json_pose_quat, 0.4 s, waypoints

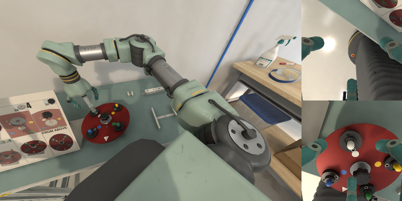R 529 -37 150, 0 0 -100, -46 -89 0, 82, tips 0 -50 147, 42 25 147, -42 24 147. L 426 302 240, 0 0 -100, 64 -77 0, 94, tips 0 55 147, 48 -27 147, -48 -27 146. Base. Camera 87 -51 531, 51 -45 -73, -66 -75 0
{"right": {"position": [0.529, -0.037, 0.150], "rotation": [0.001, 0.972, -0.235, 0.000], "gripper": 0.082, "thumb": [0.000, -0.050, 0.147], "index": [0.042, 0.025, 0.147], "middle": [-0.042, 0.024, 0.147]}, "left": {"position": [0.426, 0.302, 0.240], "rotation": [0.000, 0.941, 0.340, 0.000], "gripper": 0.094, "thumb": [0.000, 0.055, 0.147], "index": [0.048, -0.027, 0.147], "middle": [-0.048, -0.027, 0.146]}, "base": [0.000, 0.000, 0.000]}

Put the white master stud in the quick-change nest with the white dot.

{"right": {"position": [0.495, -0.036, 0.212], "rotation": [0.001, 0.995, 0.098, 0.000], "gripper": 0.090, "thumb": [0.000, -0.053, 0.147], "index": [0.045, 0.026, 0.147], "middle": [-0.045, 0.026, 0.146]}, "left": {"position": [0.426, 0.301, 0.240]}}
